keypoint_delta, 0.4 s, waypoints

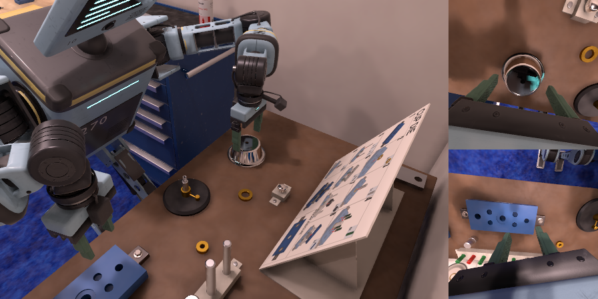R -228 496 324, 0 100 0, 32 0 95, 50. L 68 570 711, 0 100 0, -58 0 -81, 100. Base. Camera 638, 0 66 75, 100 0 0

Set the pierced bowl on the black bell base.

L502529500
